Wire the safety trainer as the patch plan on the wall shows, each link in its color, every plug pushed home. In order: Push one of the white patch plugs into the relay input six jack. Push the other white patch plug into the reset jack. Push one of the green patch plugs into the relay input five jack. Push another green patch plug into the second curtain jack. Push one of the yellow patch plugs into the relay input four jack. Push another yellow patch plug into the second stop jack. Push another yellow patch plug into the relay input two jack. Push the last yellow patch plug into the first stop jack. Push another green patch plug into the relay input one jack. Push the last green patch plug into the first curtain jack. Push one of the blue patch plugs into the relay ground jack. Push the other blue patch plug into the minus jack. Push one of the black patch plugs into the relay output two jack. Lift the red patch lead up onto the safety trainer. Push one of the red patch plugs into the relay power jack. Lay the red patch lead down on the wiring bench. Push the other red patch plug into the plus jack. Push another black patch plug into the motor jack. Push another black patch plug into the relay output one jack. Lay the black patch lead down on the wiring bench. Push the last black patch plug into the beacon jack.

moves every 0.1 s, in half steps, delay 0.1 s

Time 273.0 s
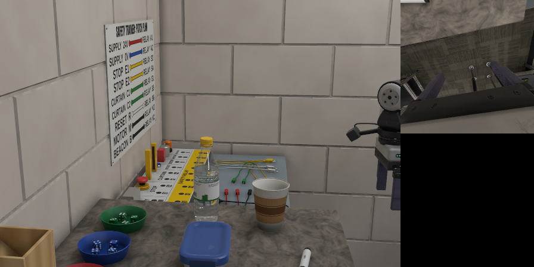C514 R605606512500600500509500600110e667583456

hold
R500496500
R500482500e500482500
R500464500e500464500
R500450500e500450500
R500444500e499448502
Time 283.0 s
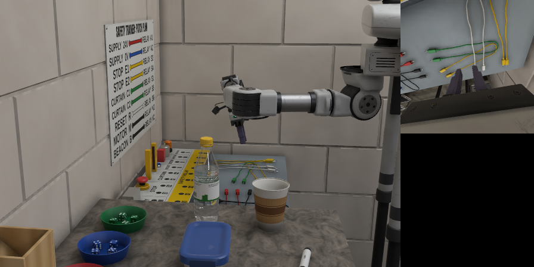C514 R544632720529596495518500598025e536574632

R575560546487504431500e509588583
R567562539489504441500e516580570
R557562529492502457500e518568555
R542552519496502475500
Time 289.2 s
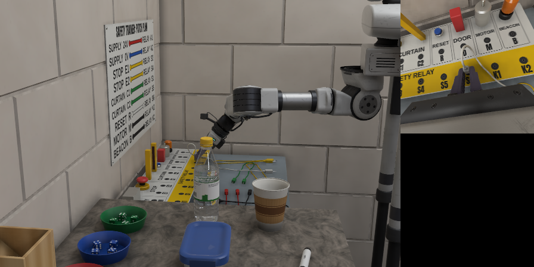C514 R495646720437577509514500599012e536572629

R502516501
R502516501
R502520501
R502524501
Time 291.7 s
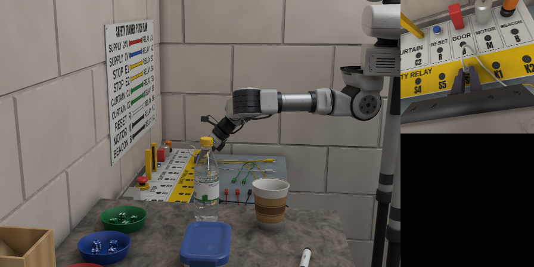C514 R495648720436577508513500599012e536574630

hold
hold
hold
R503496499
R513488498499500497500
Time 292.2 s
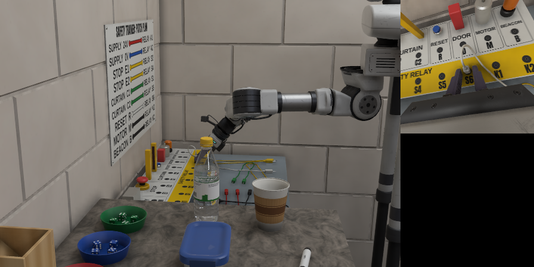C514 R495648720436577508513500599025e536574630

R527474497501500494500
R546458496500500488500
R562446495497498476500e503466490
R583444495493494450500e503464495
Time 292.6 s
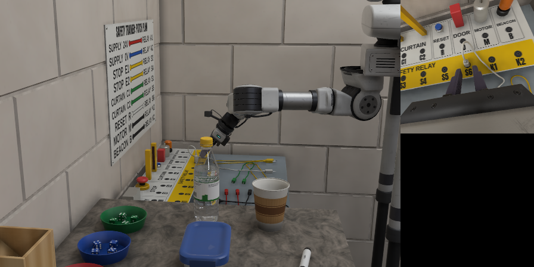C514 R502642720441580508513500599025e537571628

R595450497492494432500e502478501
R601470499493494421500e499508506
R599486498492494418500e496532511
R599502498493492417500e496550516
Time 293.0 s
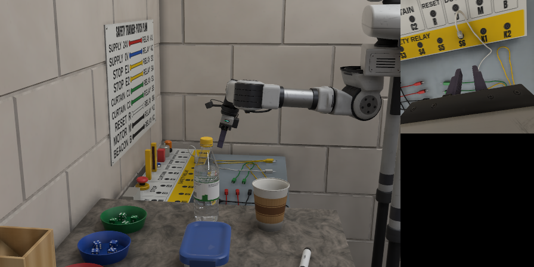C514 R521634719482598502509500600025e537567628

R598510499495492417500e497560514
R599518498497492418500e499576513
R599526498498494421500e504588509
R602542497497494423500e510598508
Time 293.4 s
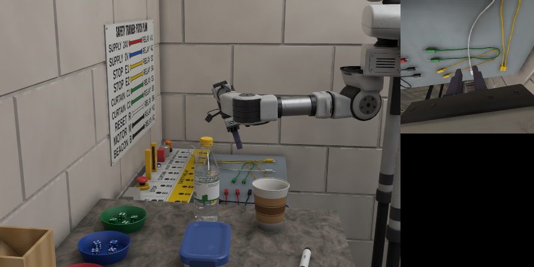C514 R541636718537593499503500600025e536579630

R595552497498494433500e515600506
R573558499500496450500e518584501
R548554499501498469500
R528542499
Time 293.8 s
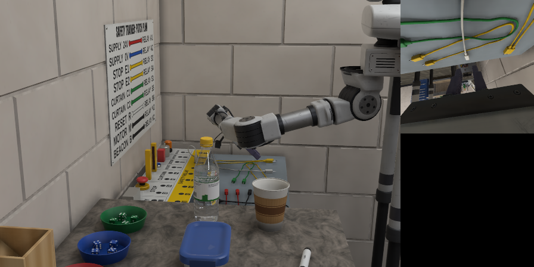C514 R558646718572570500500500600025e539598631

R516528500
R507514499500500500500
hold
hold
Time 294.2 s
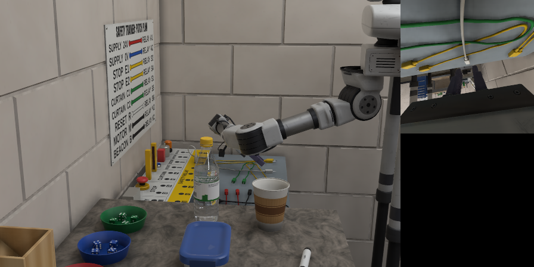C514 R561651718574567500500500600025e541603631

R511508501
R521516503
R529524502
R527528501
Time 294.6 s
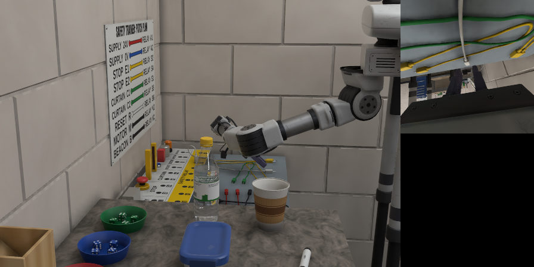C514 R563653718574567500500500600025e541604631

R523528499
R516524500
R509516500
R504510500
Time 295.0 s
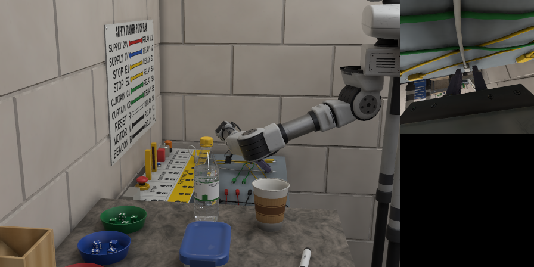C514 R568658718574567500500500600025e542608630

hold
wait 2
R500500500500500500475
hold
hold
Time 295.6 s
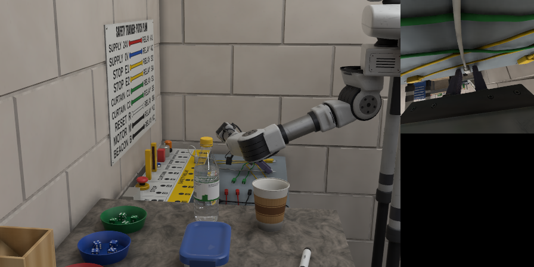C514 R568659718574567500500500600025e543608630

hold
hold
hold
R498490499
R498474499e494484499
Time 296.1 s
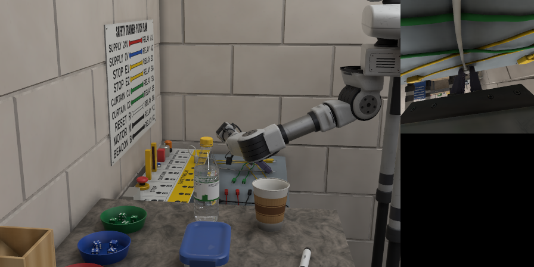C514 R568659718574567500500500600012e543608630

R491452500498502504500e489470499
R480432498500502509500e483452502
R459416496501506519500e479432500
R431406492502510533500e477410501
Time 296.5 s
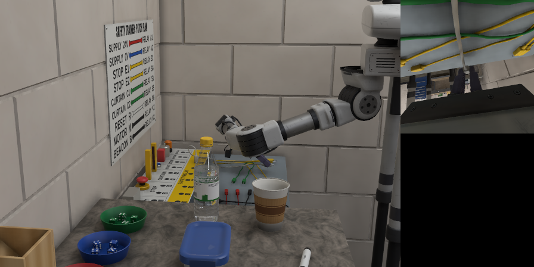C514 R566651718572569499501500600012e541603630

R406406487503514545500e479396500
R390412485504516555500
R377426483506518560500
R368440482507520566500e500412484
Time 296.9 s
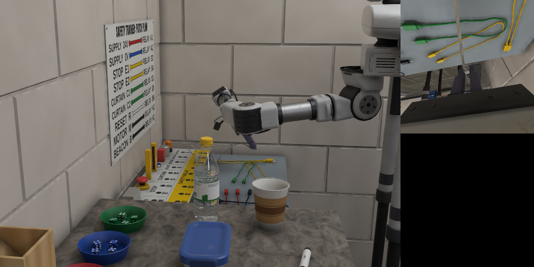C514 R549632715550587496510499600012e537583629

R364456482513522569500e505426475
R361468483514522569500e510442462
R359480482517520569500e513466448
R356490480520520568500e516482438
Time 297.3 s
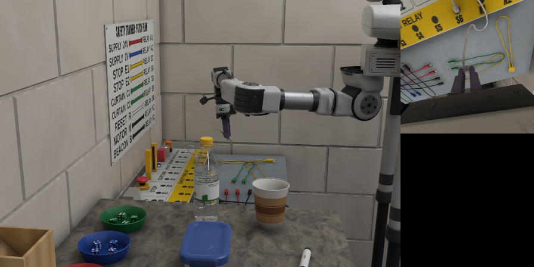C514 R522622712505600499524500597012e537568624

R355506477522520567500e518508430
R357526478523520565500e519536428
R365548483525520559500e518556439
R380568489523516549500
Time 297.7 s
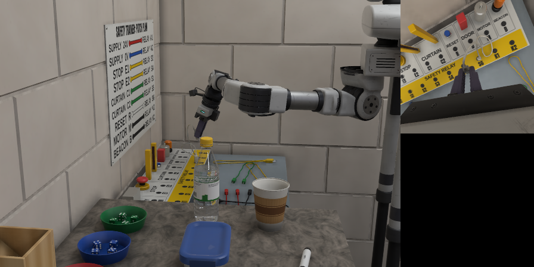C514 R493622708462591515538500593012e541569612

R412580490517512535500
R450582495511508522500e510568485
R480572496e508546490
R496554498503502504500e505530496
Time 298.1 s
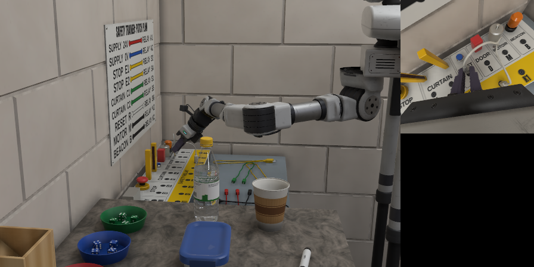C514 R474636706442576530546500589012e543582606

R499536497502500501500
hold
hold
hold
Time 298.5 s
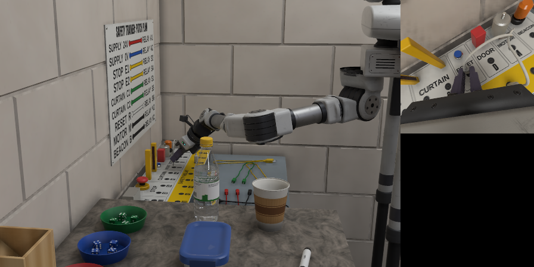C514 R474644706441574531546500589012e544587605

hold
R503502499
R508500498
R508502498
R505506498
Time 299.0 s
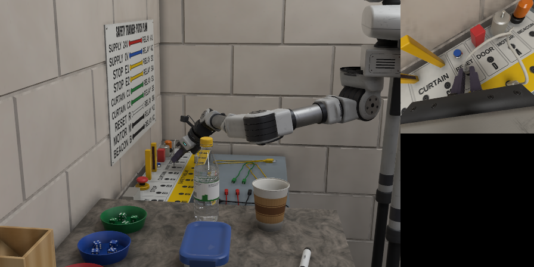C514 R475644706441574531546500589012e544587605

R503512499
R500514500
R500514500
R500518500
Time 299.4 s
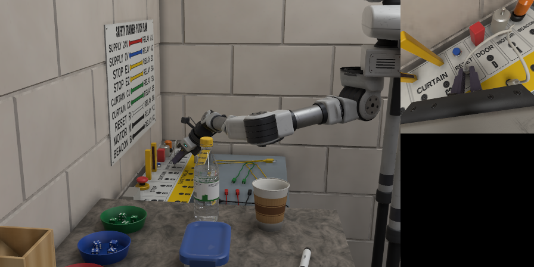C514 R475645705440574531546500589012e544588605

R500522500
R498526499
R498532499
R498536499
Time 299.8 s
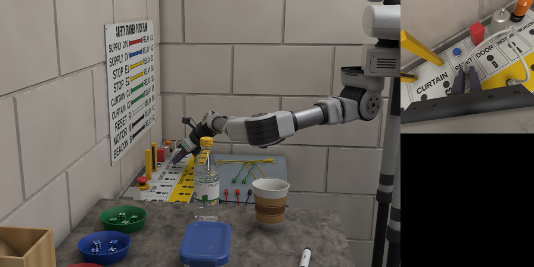C514 R475645705439573532547500589012e544589604

R497504501499500497500
hold
hold
hold
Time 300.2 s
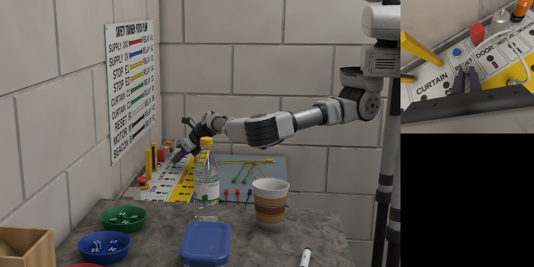C514 R475645706440573532547500588012e545590604

hold
hold
R503504499497500496500
R504508497
R504512497
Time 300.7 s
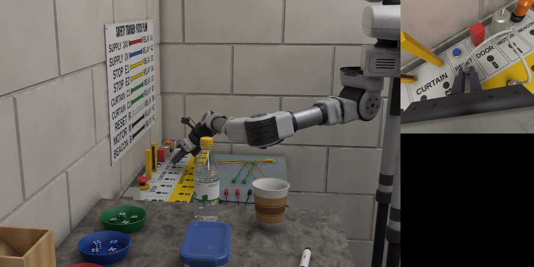C514 R475645706440573532547500588012e544589604

R504516497
R502520496
R502524496
R502526496
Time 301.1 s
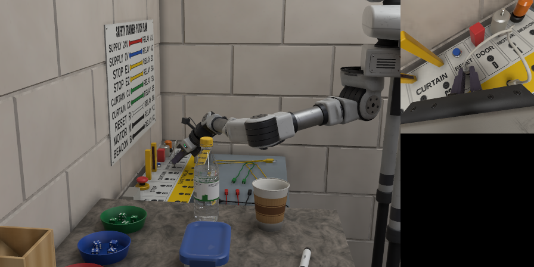C514 R475646706439572532547500588012e545590604

R504522497
R504520497
R504522497
R504526497
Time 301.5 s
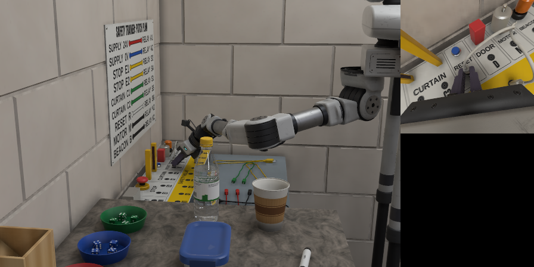C514 R475648706439573532547500588012e545592604

R504526497
R504526497e498498504
R504530497e498500504
R504534497497498494500
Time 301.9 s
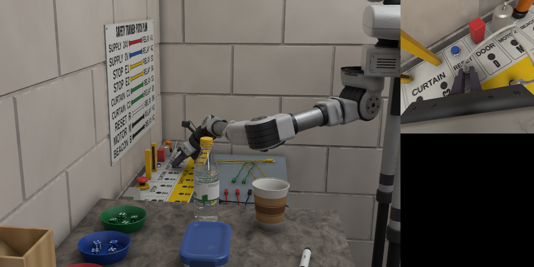C514 R475649706439572532547500588012e545592605

hold
R497504501500500500500
hold
hold
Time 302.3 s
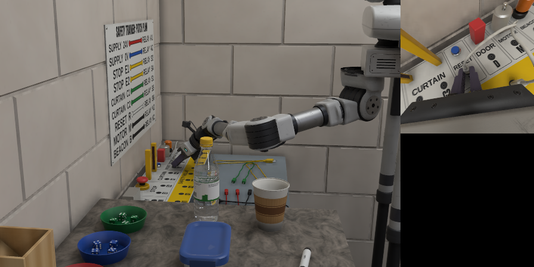C514 R475649706438572532547500588012e545592604

hold
hold
hold
R500502500
hold
hold
hold
R500500500
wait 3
R500500500500500500514
R500500500500500500513
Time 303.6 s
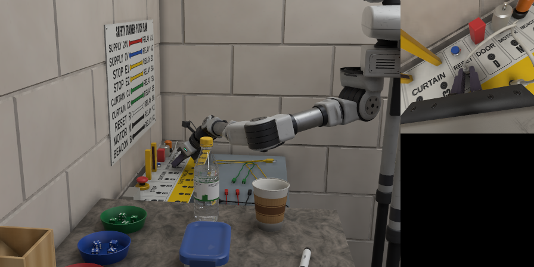C514 R475649706439572532547500588012e545592604

hold
hold
hold
R509492496
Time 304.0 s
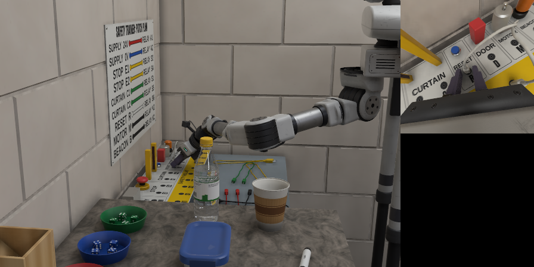C514 R475649706439572532547500588025e545592604

R518480492
R534458484497506494500
R545442481492514486500
R557426483480528473500
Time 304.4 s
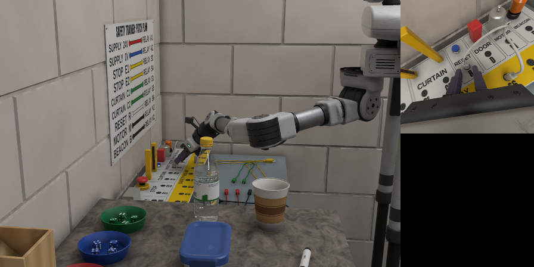C514 R479643704441574533549500587025e546590601

R568420489471540461500
R573430497461548456500
R573452499454552454500
R572474503451554457500
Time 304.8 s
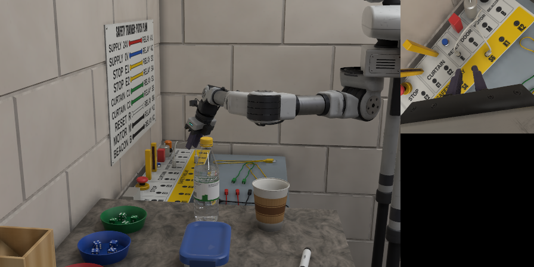C514 R493629701470592527571502570025e545571601

R568486501448554462500e473456586
R569496499443552466500e476458598
R569502499439552473500e479466605
R569510499436552479500e483476609
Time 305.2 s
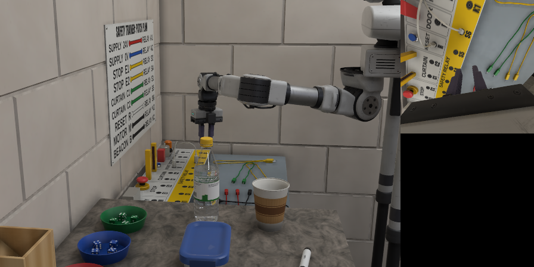C514 R506626701499600496592503539025e540562617

R567516498435552485500e489482612
R569528499434552491500e497476622
R570538502436552497500e506476626
R570558502439548503500e512490632
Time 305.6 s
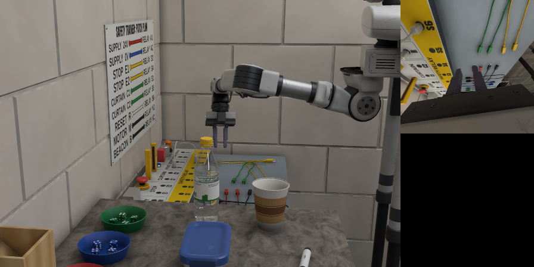C514 R520631701498588453600503502025e538557639

R564578499443544508500e517512628
R549582495455536507500e515534606
R532574492469526506500e511542572
R516556491484514505500
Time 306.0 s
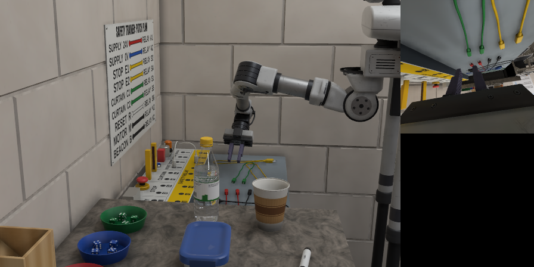C514 R531645700477566428596503472025e541558664

R508540490
R501522494
hold
hold
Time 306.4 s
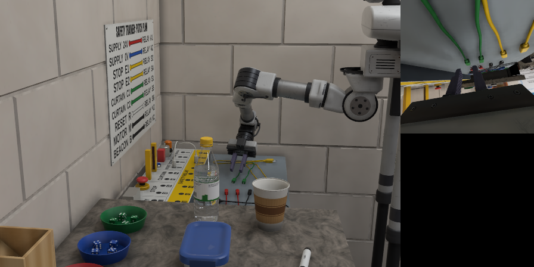C514 R533653699473562426595503468025e541564668

R500500500
hold
R497502496
R495508484497498496500
R492516473498496495500
R491522467498496495500
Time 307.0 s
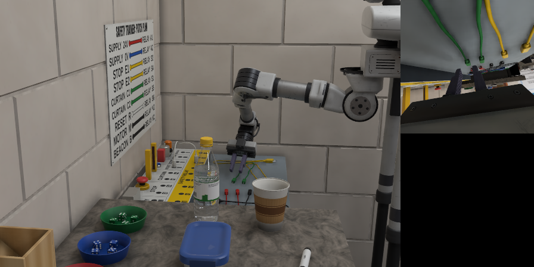C514 R532653697474562426595502469025e541565668

R490524469499496497500
R493522476
R495518484e498502495
R498512492
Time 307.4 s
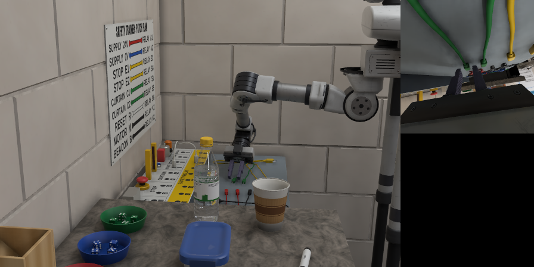C514 R531658691478562424596500471025e539568663

R499506497
hold
R500502500
hold
hold
R500502500500500500475
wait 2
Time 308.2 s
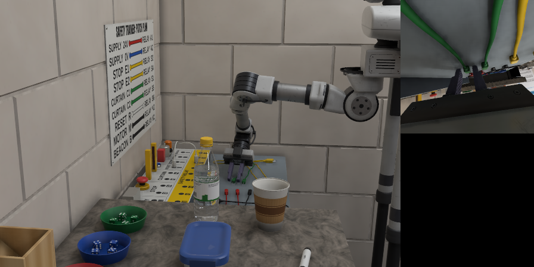C514 R530659690477562424596500471025e539568664

hold
hold
hold
R500496500
R501482498
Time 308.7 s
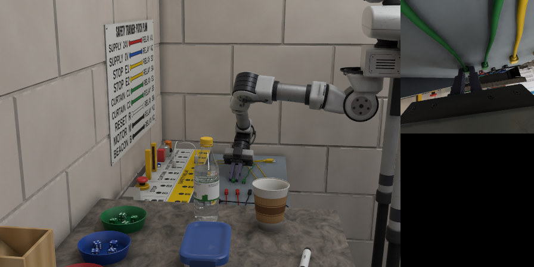C514 R530659690477561424596500471012e539568664

R498462499502498501500
R496442500507496499500
R487424502515490497500e500440454
R477406505529480493500e502428430
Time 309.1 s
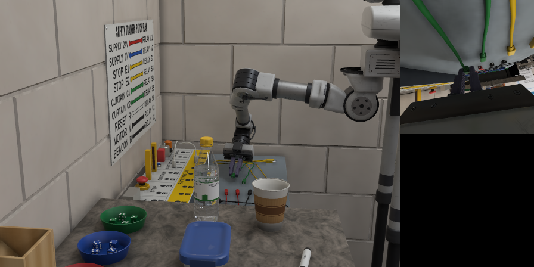C514 R530653690478563426596501472012e539563661

R465400510542470491500e504428409
R458410514552466492500e507442399
R453428515555464496500
R452444517556464499500
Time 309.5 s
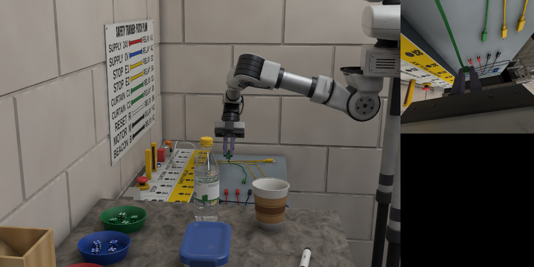C514 R524634692494582443599501490012e540549644

R453458515556464501500
R456468514556464506500e507520404
R456474514554464509500e509536400
R456480514554464514500e514532407
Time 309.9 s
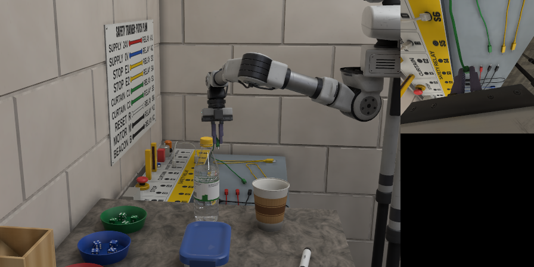C514 R515624696503597478599500516012e541549625

R454486513553464515500
R456494514553464520500
R454504513551464523500
R452520512549464527500
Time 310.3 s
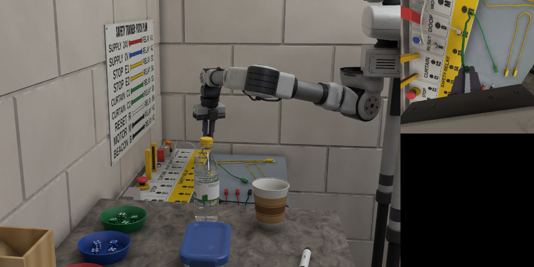C514 R505621698493599515592500540012e545555607

R451538514547464530500
R453564515543468530500e515560456
R463580514534474525500
R479582509521484516500
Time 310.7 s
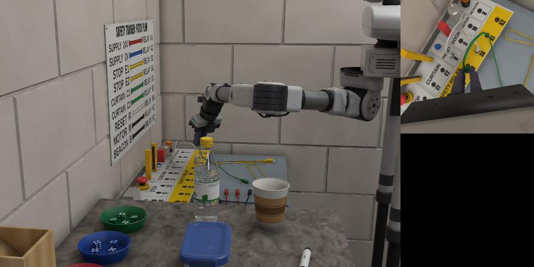C514 R495628701468586540579500562012e549565595

R493572505509492509500
R499554502
R501536503e497520505
R500516500500500500500e498504504
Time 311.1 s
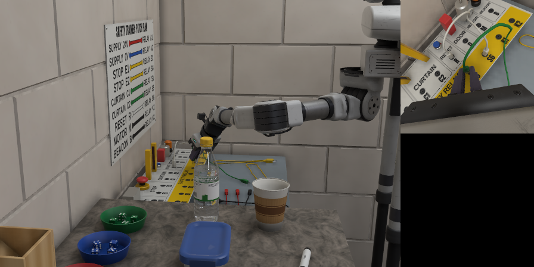C514 R493642702458579546574500568012e549577593

hold
hold
hold
hold
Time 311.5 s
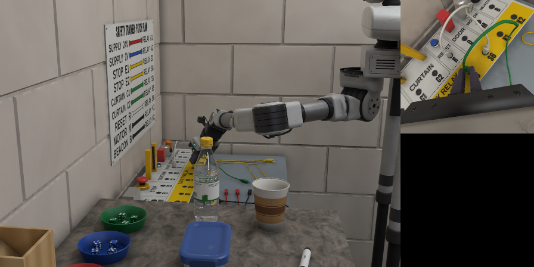C514 R493644703458579546574500568012e549578593

hold
R503500504
R503502504
R503506504
R502512501
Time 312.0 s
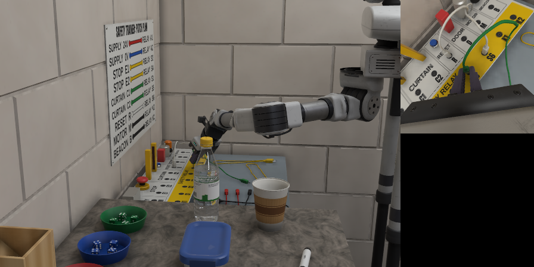C514 R493644703458579546574500568012e549578594

R500512500
R500512500
R499514497
R501516498
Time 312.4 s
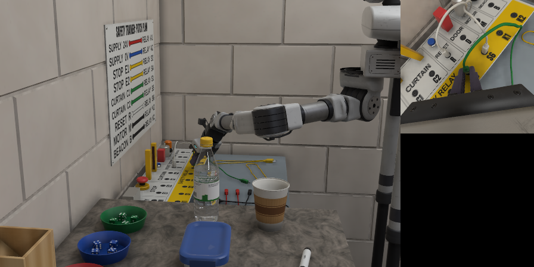C514 R493646703458578546574500568012e549580594

R500516500
R500518500
R500520500
R501522498
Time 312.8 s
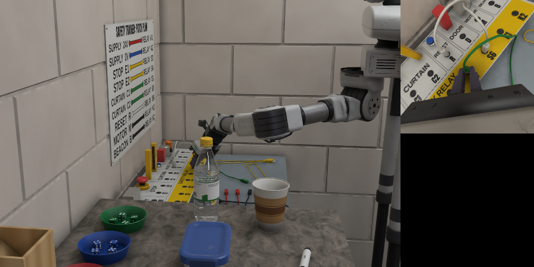C514 R493648703458578546574500568012e549581594

R501522498
R501526498
R500530500
R497504501500500500500
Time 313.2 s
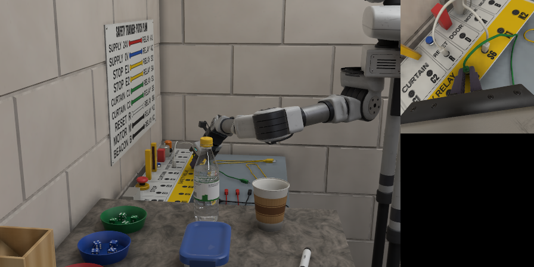C514 R493649703457577547574500568012e549583594

R500504500497500496500
hold
R500504500498500499500
hold
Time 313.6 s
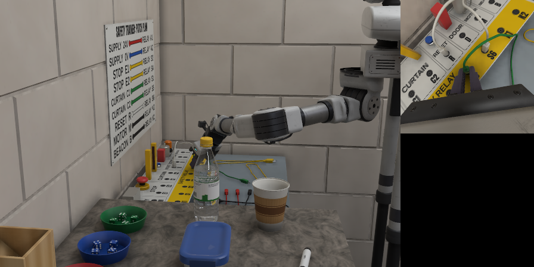C514 R493649703458578546574500568012e549582594

hold
R500500500500500500500
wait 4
R500500500500500500514
R500500500500500500513
hold
hold
hold
